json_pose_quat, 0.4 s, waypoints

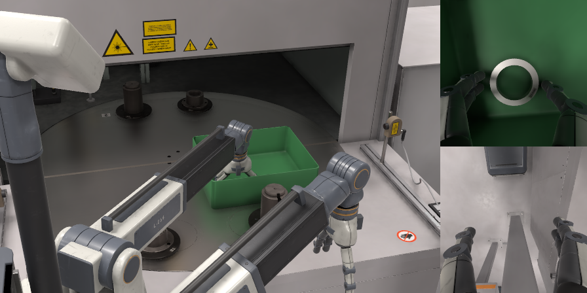R 545 67 254, 0 0 -100, 0 100 0, 126, tips 0 -75 146, 12 74 147, -12 74 147. L 516 743 22, 3 21 -98, 99 -14 0, 97, tips 0 57 146, 12 -56 147, -12 -59 146. Camera 55 -813 1113, 22 84 -50, 97 -25 1
{"right": {"position": [0.545, 0.067, 0.254], "rotation": [0.000, 0.000, 1.000, -0.002], "gripper": 0.126, "thumb": [0.000, -0.075, 0.146], "index": [0.012, 0.074, 0.147], "middle": [-0.012, 0.074, 0.147]}, "left": {"position": [0.516, 0.743, 0.022], "rotation": [0.069, -0.751, -0.652, -0.078], "gripper": 0.097, "thumb": [0.000, 0.057, 0.146], "index": [0.012, -0.056, 0.147], "middle": [-0.012, -0.059, 0.146]}}

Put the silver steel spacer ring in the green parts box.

{"right": {"rotation": [0.001, 0.000, 1.000, -0.001]}, "left": {"position": [0.517, 0.743, 0.029], "rotation": [0.069, -0.751, -0.652, -0.079], "gripper": 0.095, "thumb": [0.000, 0.058, 0.146], "index": [0.012, -0.055, 0.147], "middle": [-0.012, -0.054, 0.146]}}
